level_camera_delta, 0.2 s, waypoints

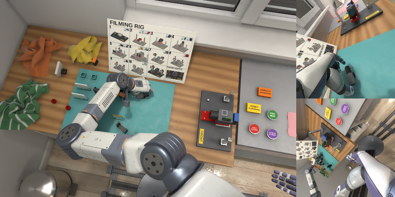R 494 861 -20, -94 -4 33, 4 97 24, 96, tips 15 -12 123, 21 106 124, 4 106 125, -13 107 122, -28 104 102. L -29 1084 381, 0 100 0, -98 0 -22, 52, tips 15 0 124, 15 -92 125, 6 -44 74, -10 -40 66, -22 -39 59. Base. Camera 1139, 0 95 31, 100 0 0

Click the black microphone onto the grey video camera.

R500500500 L500513500500500500501t500500500i500500500m500500500l500500500 B500500500
